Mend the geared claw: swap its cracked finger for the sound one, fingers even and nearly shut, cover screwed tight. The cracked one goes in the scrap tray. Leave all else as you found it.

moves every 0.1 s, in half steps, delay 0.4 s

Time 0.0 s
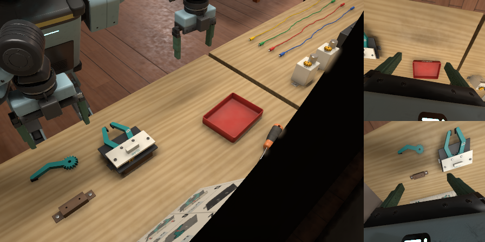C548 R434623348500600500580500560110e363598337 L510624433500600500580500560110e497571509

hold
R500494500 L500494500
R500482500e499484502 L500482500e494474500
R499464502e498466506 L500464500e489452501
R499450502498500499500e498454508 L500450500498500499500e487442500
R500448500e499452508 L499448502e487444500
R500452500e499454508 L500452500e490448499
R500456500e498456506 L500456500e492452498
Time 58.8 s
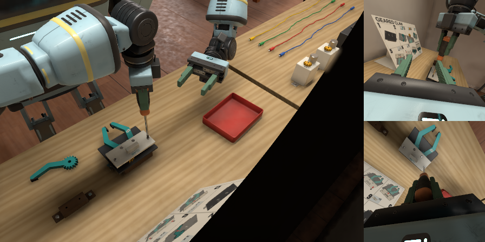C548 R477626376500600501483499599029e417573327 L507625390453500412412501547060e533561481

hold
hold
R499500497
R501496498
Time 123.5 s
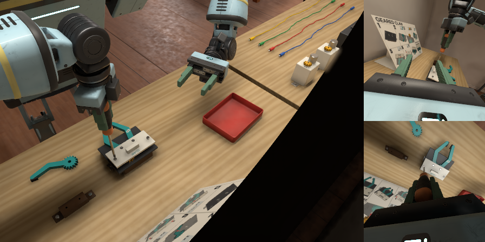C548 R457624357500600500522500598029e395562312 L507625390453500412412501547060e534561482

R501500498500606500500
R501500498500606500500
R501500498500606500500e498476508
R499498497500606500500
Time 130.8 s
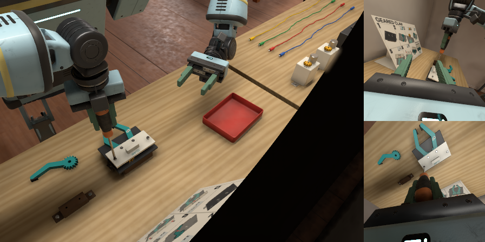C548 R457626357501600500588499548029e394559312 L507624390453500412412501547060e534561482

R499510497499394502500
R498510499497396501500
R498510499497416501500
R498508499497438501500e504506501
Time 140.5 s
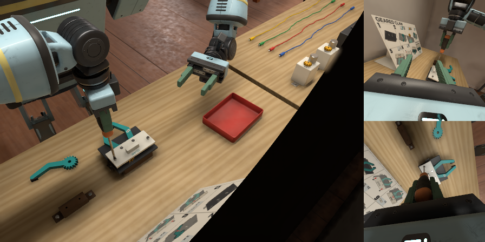C548 R457625357500600500453500588029e395565311 L507625390453501412412501547060e534561482

hold
hold
R502492501
R500486500
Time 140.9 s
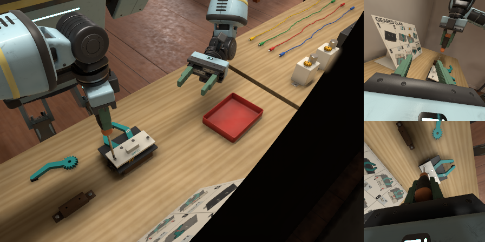C548 R457624357500600500453500588029e395563312 L507625390453500412412501547060e534561482

R500478500
R501474490502502501500
R508478467502514501500
R518486445500524500500
R524492432500530500500
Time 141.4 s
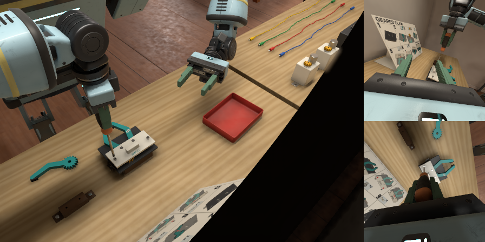C548 R457622357500600500453500588029e395563312 L507625390453500412412501547060e534561482

R528494433500530500500
R526496437498530499500e496496499
R525496436498530499500
R525496436498532499500
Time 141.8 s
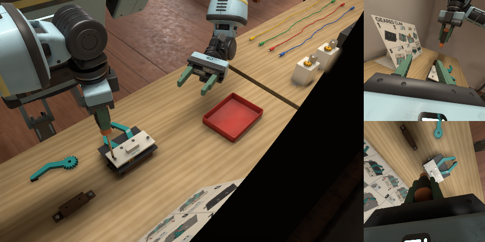C548 R458618352499600500459499591029e393561311 L507625390453500412412501547060e534561482

R526496433500532500500
R523492430501530498500
R524492432500528500500
R520492445498524499500
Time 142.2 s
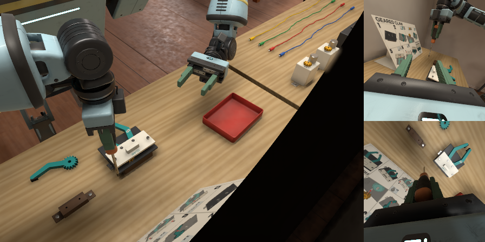C548 R464617337500600500483500599029e392561310 L507625390453500412412501547060e534561482

R516494463498518499500
R509496480
hold
R500500500
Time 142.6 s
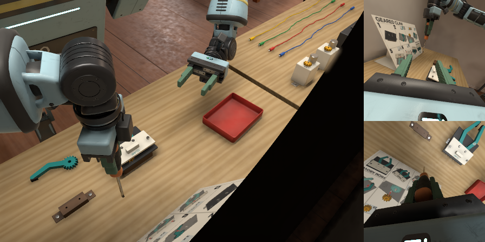C548 R469615322500600501506499600029e393563311 L507625390453501412412501547060e534561482

hold
hold
L502500501
L504500499501498498500
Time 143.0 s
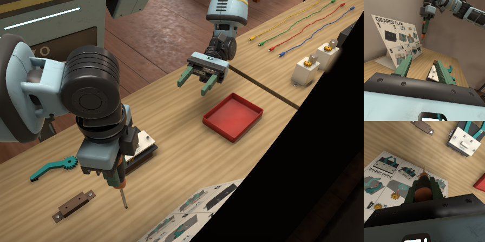C548 R472615317500600500514500599029e395563312 L507625390453500412412501547060e534561482

L511502497499494496500
L516502497499492496500
L521504498500490494500
L526504498501486492500e495508523
L531506495501484492500
L537506495501482490500e492516531
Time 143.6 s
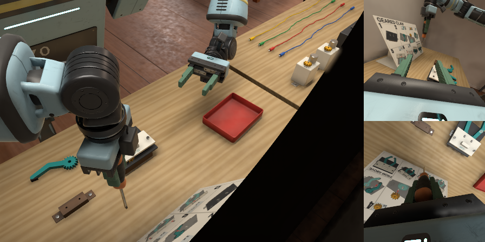C548 R472615317500600500514500599029e395563312 L508625389454501411411502546060e534561483

L541508496503482490500
L541508496503480490500e489520534
L541510496503478490500e488528538
L541512496503478490500e488532536
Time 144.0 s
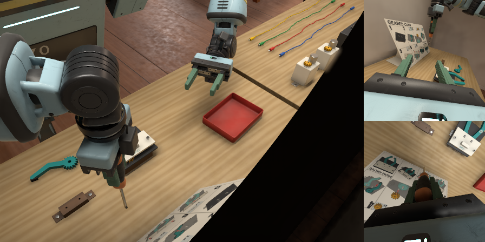C548 R472614317500600500514500599029e395562312 L514625389463503407407507537060e533563487

L544514495505478491500e490534532
L540518494507480492500e488540532
L534520492506482494500
L528524490508482496500
